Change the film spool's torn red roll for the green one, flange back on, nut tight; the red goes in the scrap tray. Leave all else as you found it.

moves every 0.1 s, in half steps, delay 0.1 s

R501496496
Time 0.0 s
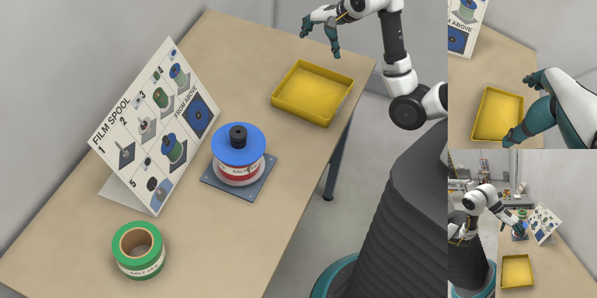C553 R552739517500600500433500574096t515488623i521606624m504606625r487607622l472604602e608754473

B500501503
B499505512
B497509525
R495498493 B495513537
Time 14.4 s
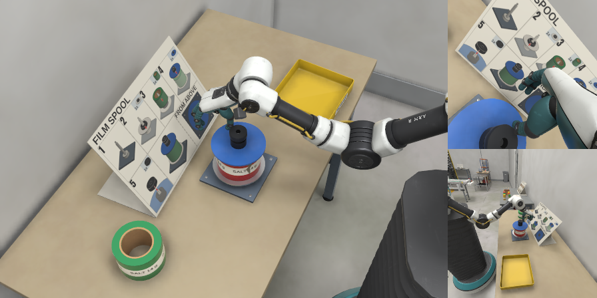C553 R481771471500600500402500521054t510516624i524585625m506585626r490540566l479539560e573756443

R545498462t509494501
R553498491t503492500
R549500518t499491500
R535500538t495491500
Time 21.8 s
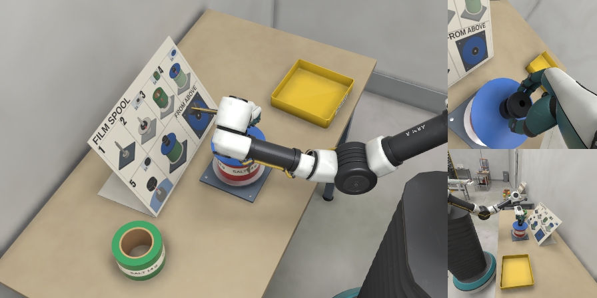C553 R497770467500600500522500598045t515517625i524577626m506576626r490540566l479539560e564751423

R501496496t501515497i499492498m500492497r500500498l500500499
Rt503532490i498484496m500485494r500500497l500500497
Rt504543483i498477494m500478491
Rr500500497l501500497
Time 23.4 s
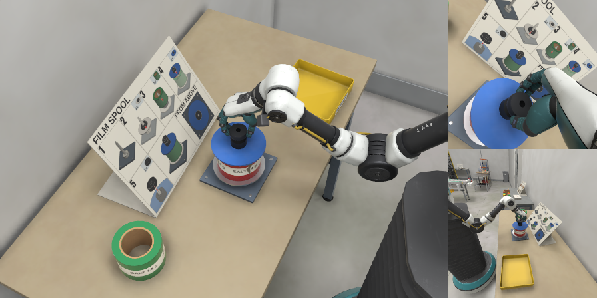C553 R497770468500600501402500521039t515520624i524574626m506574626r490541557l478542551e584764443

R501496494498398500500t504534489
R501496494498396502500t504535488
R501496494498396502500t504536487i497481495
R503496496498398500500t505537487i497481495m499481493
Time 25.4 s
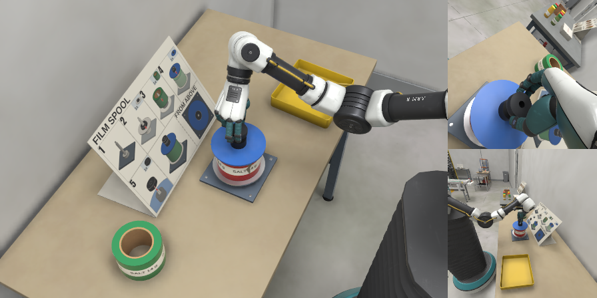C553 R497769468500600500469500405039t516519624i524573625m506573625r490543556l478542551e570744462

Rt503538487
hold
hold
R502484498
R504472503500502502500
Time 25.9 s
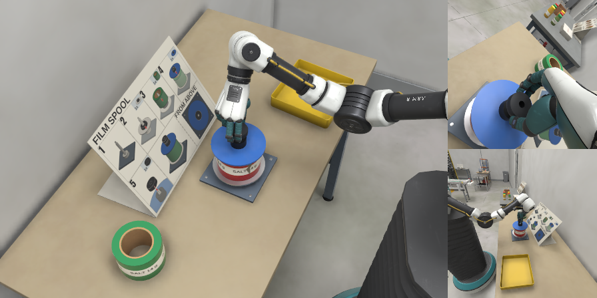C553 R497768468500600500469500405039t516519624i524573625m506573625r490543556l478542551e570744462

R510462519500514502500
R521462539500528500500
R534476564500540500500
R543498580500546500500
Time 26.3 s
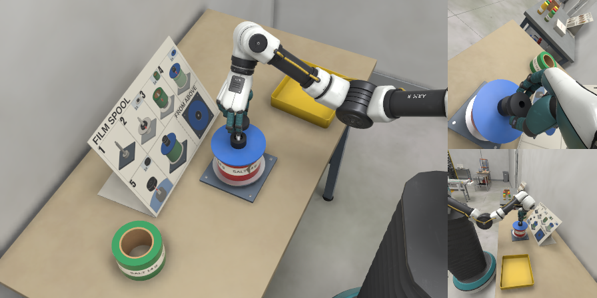C553 R499762472500600500460500408039t516519624i524573625m506573625r490543556l478542551e573744467

R548530582500542500500
R546552573500534500500
R542572562500526500500
R538582555500518500500
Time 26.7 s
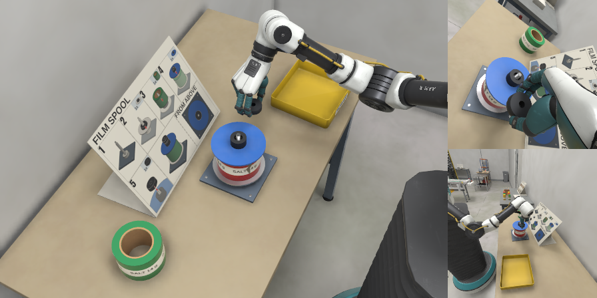C553 R508768489500600500435500424039t516519624i524573625m506573625r490543556l478542551e591745481

R535590548500512500500
R530588541500508500500
R528586534502506500500
R525580528
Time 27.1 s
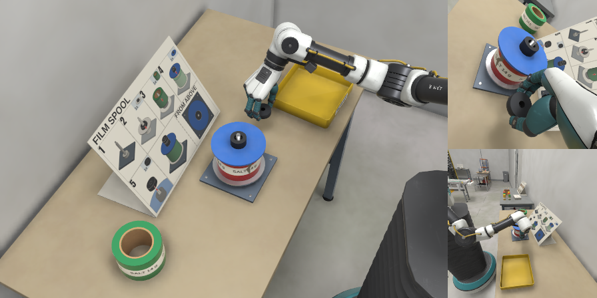C553 R516787499500600499428500431039t516519624i524573625m506573625r490543556l478542551e602747484

R521572519502502500500
R516560513
R511548508
R507538506
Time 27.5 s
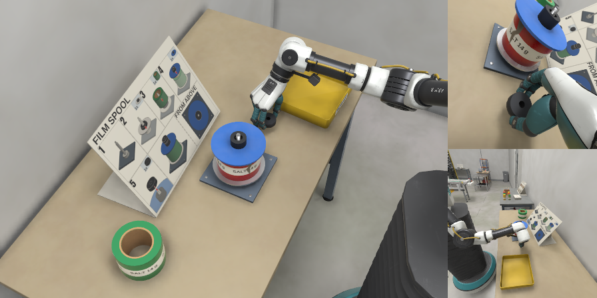C553 R520803505500600500426500432039t516519624i524573625m506573625r490543556l478542551e604750482

R504526501
R502516498
hold
R501500496
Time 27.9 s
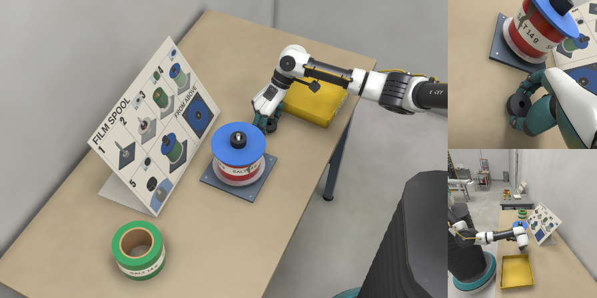C553 R521810506500600500426500432039t516519624i524573625m506573625r490543556l478542551e602751481

hold
hold
hold
R502494498t501520496i499490498m500491497
Rt500499500i500499500m500499500
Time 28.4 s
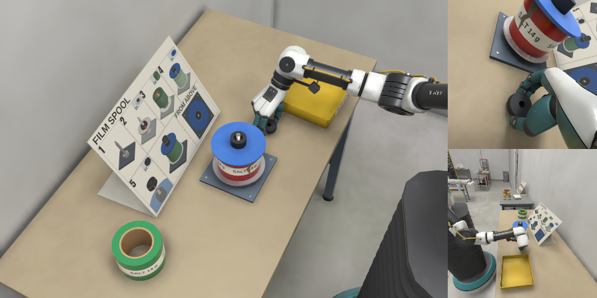C553 R520810505500600500426500432039t516519624i524573625m506573625r490543556l478542551e602751480

R502492498t500498500i500502500m500502500
R500490498t500497500i500504500m500504500
R500480498t500491500i500511500m500511500r500499502l500499501
R501466496t500490499i499511499m500511499r501497503l501498505
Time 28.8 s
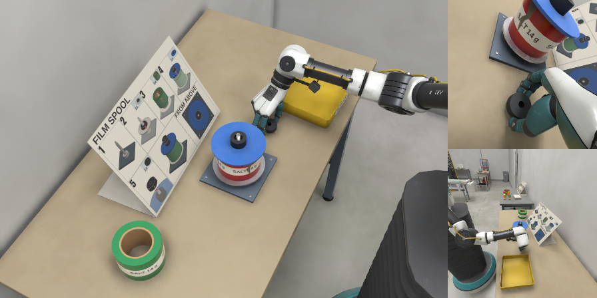C553 R520809506500600500426500432046t515515625i524577626m506576626r490543556l478542551e602751481

R499444494500502500500t500495500i499506500m500506500r500499505l500499503
R492424490500506500500i499500500r500499503l501499506
R481404484500510502500t500502500i500498500r500501505
R471396474500512500500t500502500r500499505l501499504
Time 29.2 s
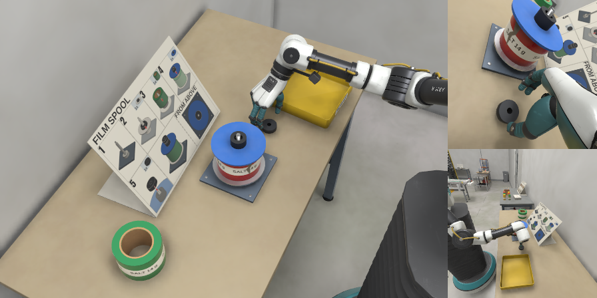C553 R519797505500600500424500435061t515508624i523584625m506584626r490541561l478540556e605749484

R463394464500514500500
R456398454500518500500r500500502
R453410441498518500500r500500501
R451422431498516500500r500500501
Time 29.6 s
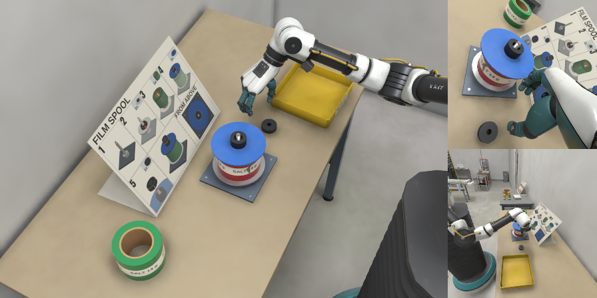C553 R511776497500600500417500444059t515510624i524583625m506584626r490541565l479539559e602747485

R453440421500512500500
R457460411
R465488411
R474510419500498500500
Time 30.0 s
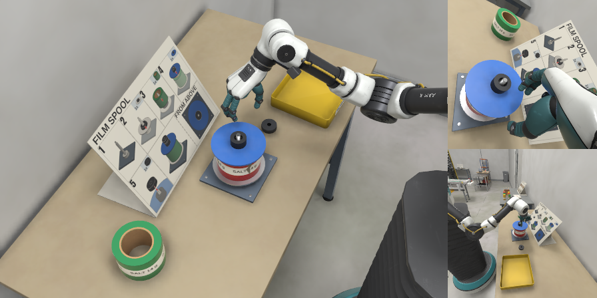C553 R501765480500600500414500449059t515510624i524583625m506584626r490540566l479539559e590751474

R485524434500496500500
R494530450500494500500
R500536471
R500536488
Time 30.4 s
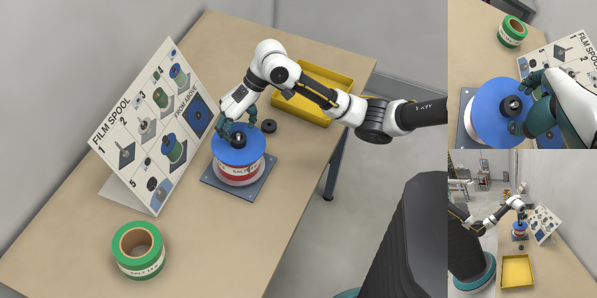C553 R497771468500600500415500447059t515510624i524583625m506584626r490540566l479539559e585756462

R501528496
R500518498
R502508498
R503502496
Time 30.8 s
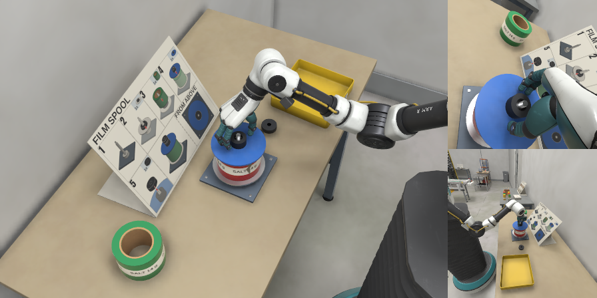C553 R497777468500600499415500447059t515510624i524583625m506584626r490540566l479539559e586759460

hold
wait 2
Rt500505500i500495500m500495500
hold
Rt500505500i500495500m500495500
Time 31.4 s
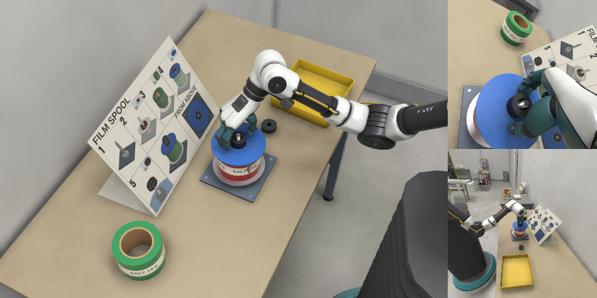C553 R497778468500600499415500447057t515511624i524582625m506583626r490540566l479539559e586759460

Rt500504500i500495500m501494500
Rt500504500i500495500m501494500
Rt499504500i500495500m500494500
Rt499504500i500496500m500494500
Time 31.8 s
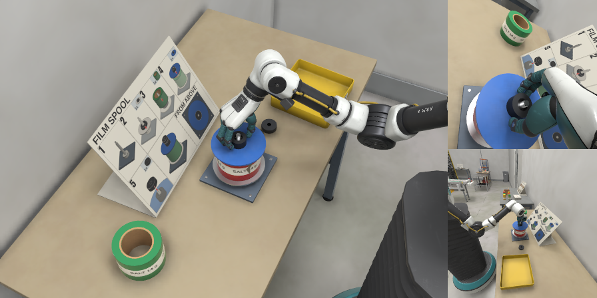C553 R497778468500600499415500447044t516516624i524575625m507575626r490540566l479539559e586759460

Rt500504500i500496500m500499499
R502496498t500499500i500499500m500500499
Rt501516497i499493499m499491497r500500499l500500499
Rt503533490i498485496m499482494r500500497l500500497
Rt503536488i498482495m499480493
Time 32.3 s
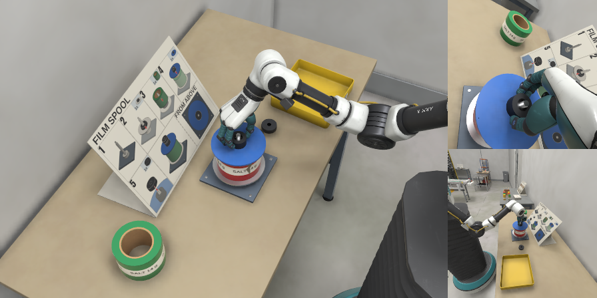C553 R497778468500600499415500447037t515520624i524572625m506573625r490540565l479539559e586759460

R502488498t502531490i498485496m500483494r500500497
R500476498t502531490i498484496m500482494r500500497l501501498
R500454498502500502500t503533488i498482495m500481493l501501498
R503434496t503538485i498480494m499479492r500500497l501501498
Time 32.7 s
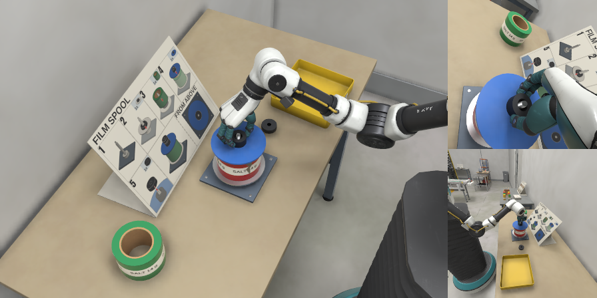C553 R497775468500600499415500447035t515521624i523571625m506572625r490540561l479540555e586758460

R503426496t504542483i498478494m499477491r500500497l500500498
R501428496t504543481i497477493m499476490l500500498
R497442485500498500500r500501497l500500498
R490456461500496500500l500501498
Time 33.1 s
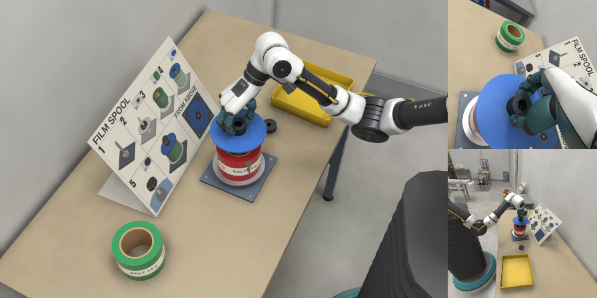C553 R497762467499600500415499447035t515522624i523571625m505572625r490540558l479540553e582755462

R479474432500492500500
R470490410500490500500
R466512399500490498500r499502499
R466532397500490500500
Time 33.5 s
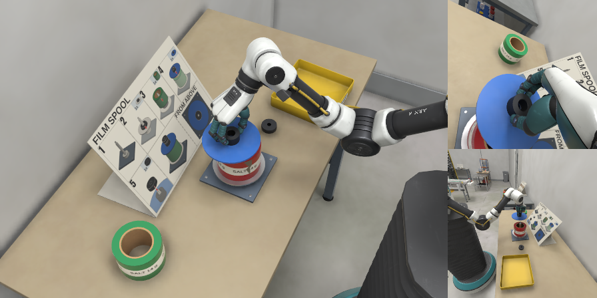C553 R492759453499600500418499442034t515522624i523571625m505572625r490541557l478541551e574754452

R468550406500490500500
R471564414502492500500
R471574423502492500500
R474580427500494502500
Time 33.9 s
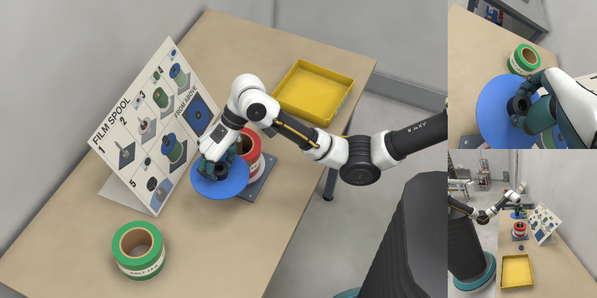C553 R485771434500600500422500437034t515522624i523571625m505572625r490543556l478541551e570756432

R476582438500494502500
R480582447
R484576458500496502500
R488566467
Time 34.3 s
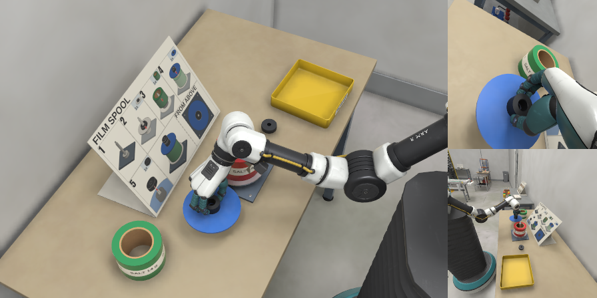C553 R479789422500600500425500434034t515522624i523571625m505572625r490543556l478541551e570757422

R493556476
R497546485
R500534492502498500500
R501522496
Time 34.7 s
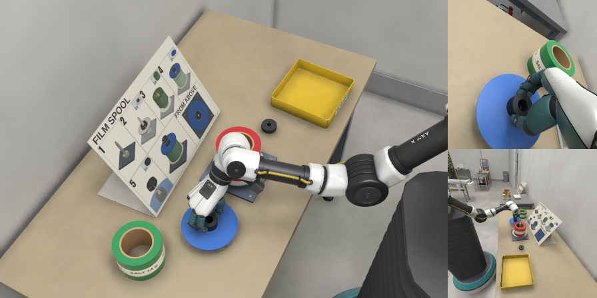C553 R478802418500600500426500433034t515522624i523571625m505572625r490543556l478541551e571757419

R500508498t503543481m500476491
hold
hold
R502498498t501523494i499488497m500487496
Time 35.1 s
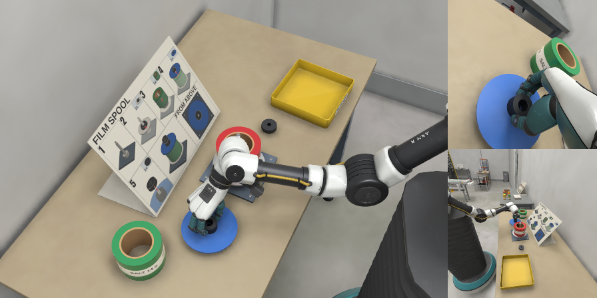C553 R478804418500600500426500432034t514522624i523571625m505572626r490543556l478541551e571757419

Rt501500500i500499500m500499500
R500496498t501498500i500502500m500502500
R502492498t501497500i500505500m500504500
R502482498t501493500i500508500m500507500r500499502l500499502
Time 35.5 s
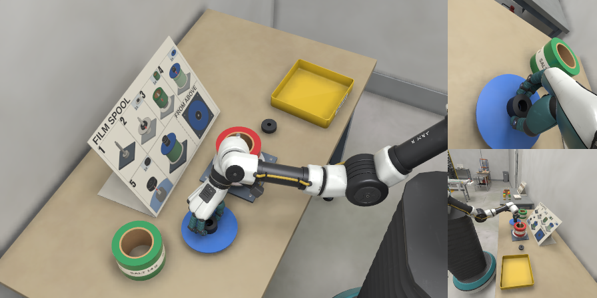C553 R477804418500600500426500432039t514519624i523572625m505574626r490543556l478541551e571757419

R504470501500502502500t501494500r501497503l501497503
R512458509497508504500t500498500i500502500m501501500r500498506l500498505
R524452523497516504500l500499503
R538442543494526507500t500502500r500500503l500500502
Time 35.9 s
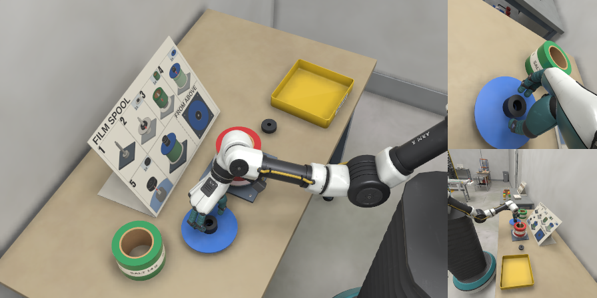C553 R479798419498600499424498435050t515514624i523579625m506579626r490540561l478539555e572758419

R549434559492534511500t500502500r500500502l501500502
R557430569491540512500i501499500r500500502
R560428574493544515500r500500502l501500502
R560434576492546517500r500500502l500500502
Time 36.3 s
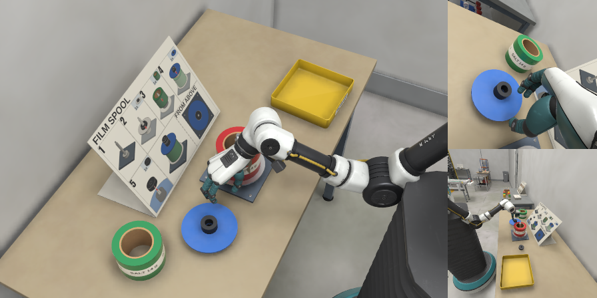C553 R489784432489599495410488457047t515516624i524577625m506578626r490540564l479539557e583766424

R559438580494548517500r500500502
R561446582496550518500
R561454582498550518500
R557472581498550518500
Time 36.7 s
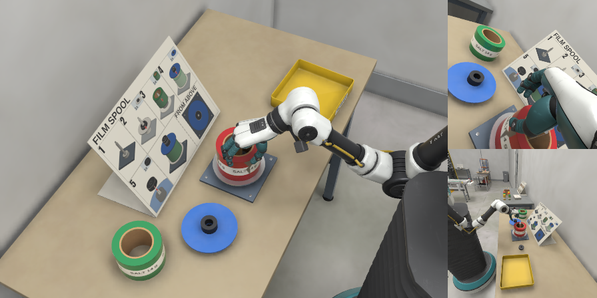C553 R501772449475597498404475491046t515516624i524577625m506578626r490540566l478539559e598773433

R548490573501544516500
R536522554502534511500
R522550533503522507500
R509568514
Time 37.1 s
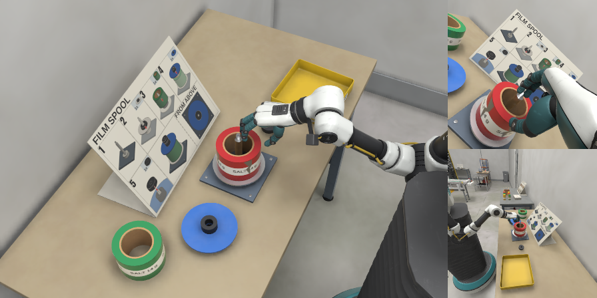C553 R510773463466594506408465518046t515516624i524577625m506578626r490540566l478539559e614776441

R502570502502504500500
R498558498
R500548498
R500532498m500500499
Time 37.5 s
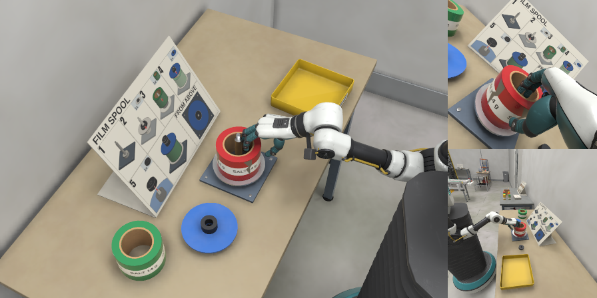C553 R510787465465593508409464521046t515516624i524577625m506577626r490540566l478539559e621777438

R500522498
R500510498
hold
hold
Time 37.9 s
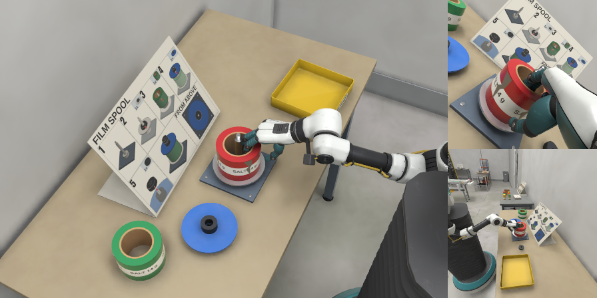C553 R511791465465593508409464521046t515516624i524577625m506577625r490540566l478539559e623777437

hold
hold
R496498497r500500501
R496498499
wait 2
Rm500501501
hold
Rt500505500i500495500m500496500
R498500498m500495500
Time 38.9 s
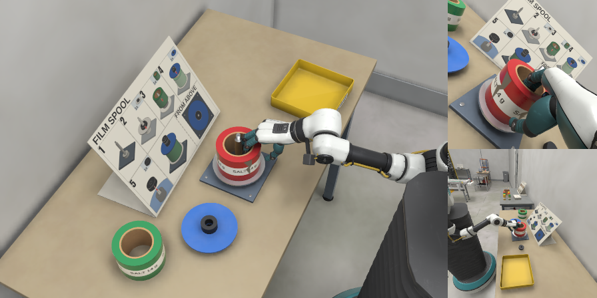C553 R510791465465593508409464521046t515516624i524577625m506577626r490540566l478539559e623777437

Rt500505500i500495500m500494500
Rt500504500i500495500m500495500
Rt500504500i500495500m500495500
Rt500504500i500494500m500495500
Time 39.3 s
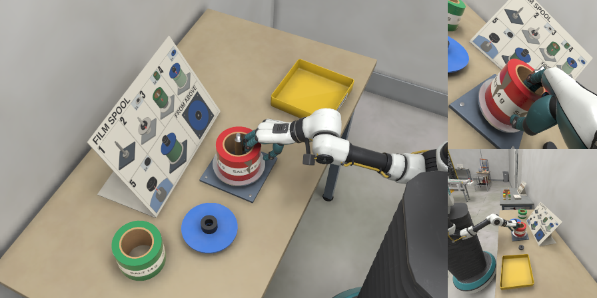C553 R510791465465593509409464521035t515522624i524571626m506571626r490540566l478539559e623777437

Rt500504500i500499500m500499500
Rt500504500
Rt500505500
Rt500505500
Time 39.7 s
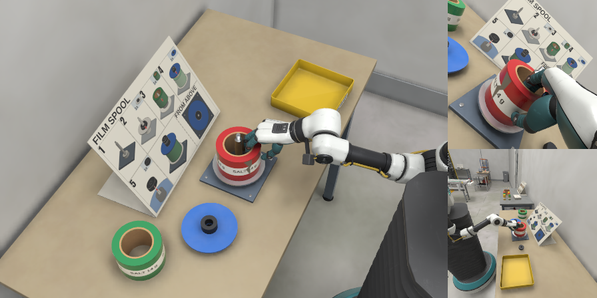C553 R510791465465593509409464521028t515526624i524569626m506569626r490540566l478539559e623777437

Rt500505500
Rt500502500
Rt501515495i499490498m500491497r500500498l501500499
Rt503531486i498482494m499483493r500500497l501501498
R498498498t505542477i497476491m499477489l501501497
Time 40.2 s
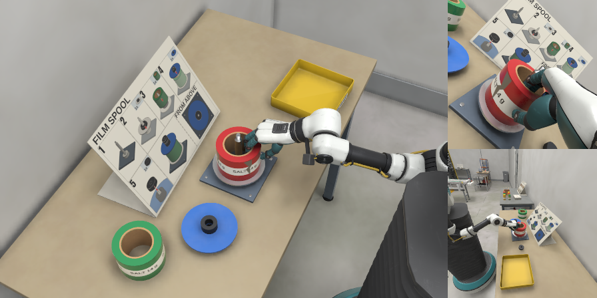C553 R510791465465593508409464521021t515531624i524568625m506568625r490540565l479539559e623777437

R498488498t505540478m499479490r500500497
R500474498500500502500t505540478m499478490r500500497l500500498
R500450498l500500498
R498428498t506540478r500500497l500500498
